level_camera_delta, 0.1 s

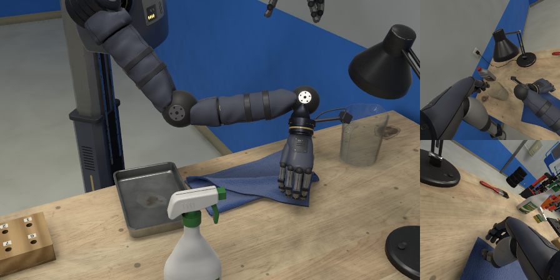R 222 705 949, -1 100 -2, -20 -3 -98, 22, tips 15 29 124, 21 65 125, 4 66 125, -12 66 122, -28 68 109. L 199 329 1151, 0 100 0, -95 0 32, 96, tips 15 12 123, 21 -106 124, 4 -106 125, -13 -107 122, -28 -104 102. Camera 1640, 0 51 86, 100 0 0

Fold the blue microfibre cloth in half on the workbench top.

R501516499500503499501t500500500i500500500m500499499r500500500l500500500 L500500500
